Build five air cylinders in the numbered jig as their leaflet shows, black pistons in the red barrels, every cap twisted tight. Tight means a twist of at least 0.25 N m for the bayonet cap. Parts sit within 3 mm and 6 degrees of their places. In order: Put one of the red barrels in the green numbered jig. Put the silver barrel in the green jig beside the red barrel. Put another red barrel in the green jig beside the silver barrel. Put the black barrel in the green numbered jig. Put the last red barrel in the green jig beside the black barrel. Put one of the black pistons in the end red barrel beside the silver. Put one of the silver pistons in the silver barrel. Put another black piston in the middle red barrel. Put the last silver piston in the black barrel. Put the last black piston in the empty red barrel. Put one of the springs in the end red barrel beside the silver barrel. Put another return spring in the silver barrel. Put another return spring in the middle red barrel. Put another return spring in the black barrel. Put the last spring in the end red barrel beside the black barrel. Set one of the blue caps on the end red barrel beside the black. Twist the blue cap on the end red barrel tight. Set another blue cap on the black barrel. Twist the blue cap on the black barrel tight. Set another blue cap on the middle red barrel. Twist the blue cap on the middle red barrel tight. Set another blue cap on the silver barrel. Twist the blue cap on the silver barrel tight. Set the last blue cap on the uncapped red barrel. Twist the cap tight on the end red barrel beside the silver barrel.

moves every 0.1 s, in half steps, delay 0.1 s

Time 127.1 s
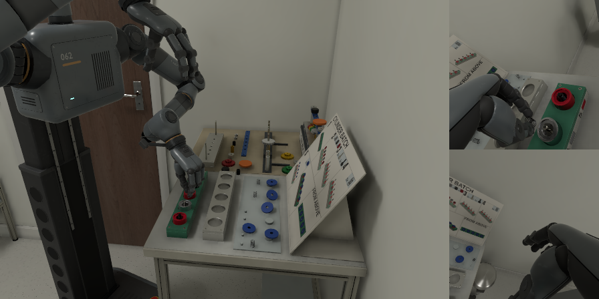C525 R469535428500600501588500453096t517487622i529606623m506607625r482607621e393519377 L472636466505600495427507568000t516465623i524442625m506456569r487459561e467580575

L485514495
L494514499
L498514500
L500514500
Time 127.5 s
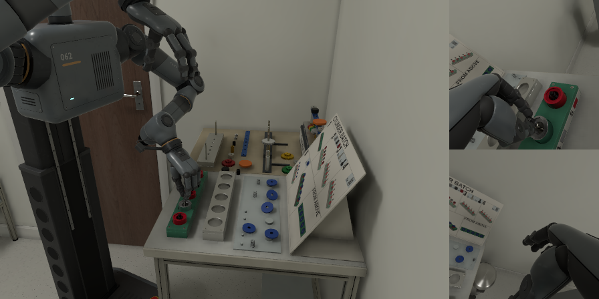C525 R469535428500600501588500453096t517487622i529606623m506607625r482607621e393519377 L469638465505600495427507568000t518465624i524442625m506456569r487459561e467582573

L500516500
L500516500
hold
hold
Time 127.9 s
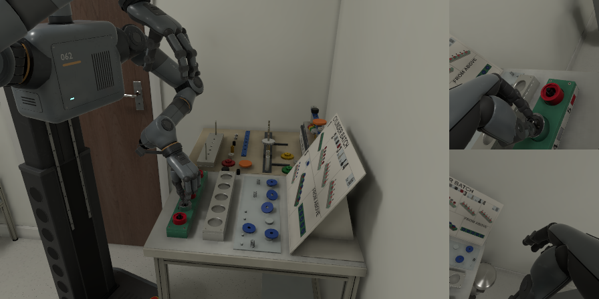C525 R469535429500600501588500453096t517487622i529606623m506607625r482607621e393519377 L468642465505600495427507568000t518465624i524442625m506456569r487459561e466583573

hold
hold
Lt501498499i500503499
L500498500t499500500i500501500
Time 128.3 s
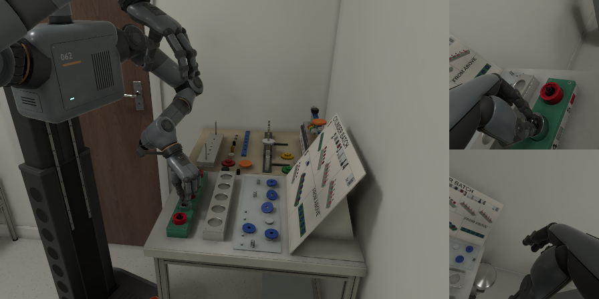C525 R469535429500600501588500453096t517487622i529606623m506607625r482607621e393519377 L468642465505600495427507568000t518465624i524442625m506456569r487459561e466583573

L500496500t500501500i500499500
L500494500t500501500i500498500
L500488502t501502500i500497500
L502480502t500503500i500497500
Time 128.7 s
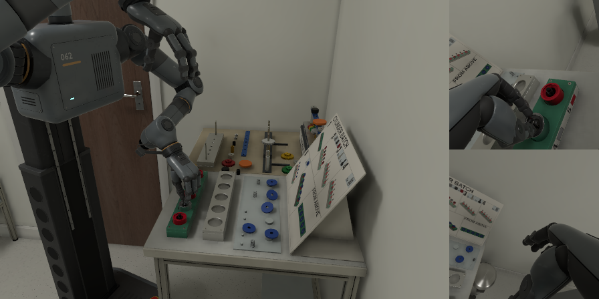C525 R469535428500600501588500453096t517487622i529606623m506607625r482607621e393519377 L468642465505600495427507568001t517467624i525441625m506456569r487459561e466583573

L511478506t500505500i500496500m500500502r500500502
L524480512m500500504r500501504
L544488521t500502500m500500504r500501504e514466522
L564494527m500500503e515458528
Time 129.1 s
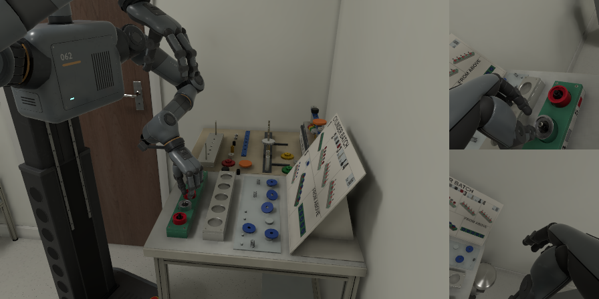C525 R469535428500600501588500453096t517487622i529606623m506607625r482607621e393519377 L471637466505600495427507568008t517471624i525437625m506456571r487459563e467581575

L577500533m500500502r500500502e512454532
L584500536e512452530
L586500539e509452529
L588498539e507456525
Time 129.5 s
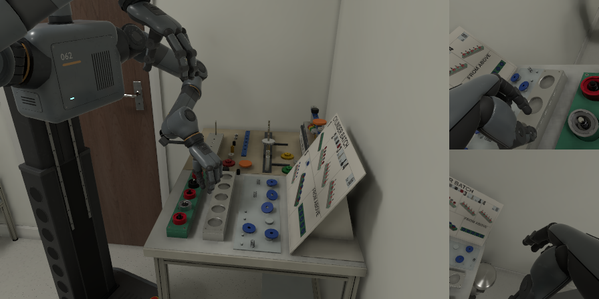C525 R469534429500600501588500453096t517487622i529606623m506607625r482607621e393519377 L485637472504600495427507568009t517472624i525436625m506457574r487460566e470571581

L588498539e507458519
L586500539e507462515
L586500539e506468511
L586502537e507474505
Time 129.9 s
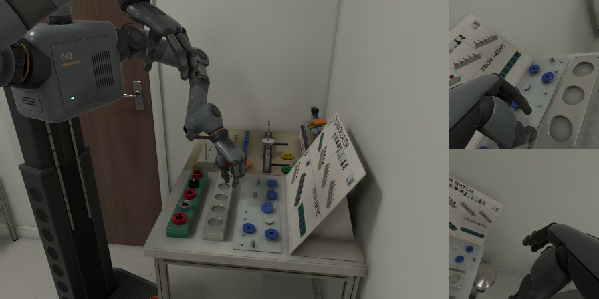C525 R469535429500600501588500453096t517487622i529606623m506607625r482607621e393519377 L507637482504600495427507568009t517472624i525436625m506457574r487460567e472561586

L573518532e506488499
L555532525e505504493
L533538514e501516492
L518534509500498498500e499518492
